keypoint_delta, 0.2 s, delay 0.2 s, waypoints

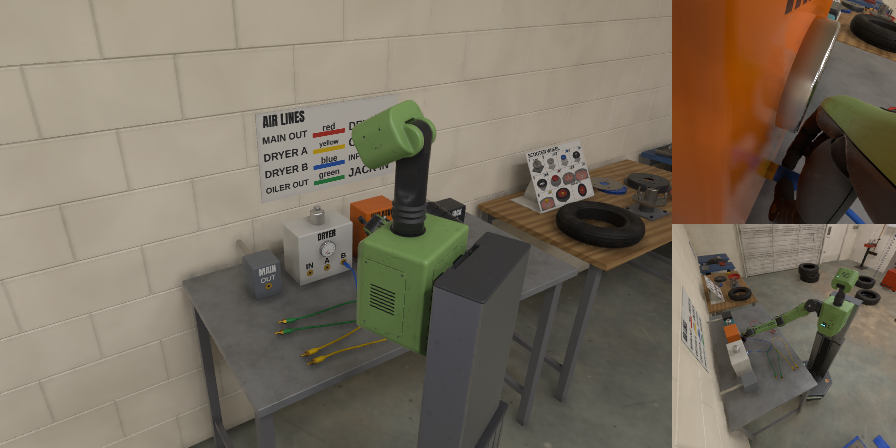R 180 949 1624, -18 95 27, 83 -1 56, 3, tips 16 33 107, 18 58 109, 7 45 63, -10 44 55. Base. Camera 986, 0 45 89, 100 0 0

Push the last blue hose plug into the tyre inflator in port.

R502501500488500493508500506t500491500i499509500m500499504r500499503 B500500500
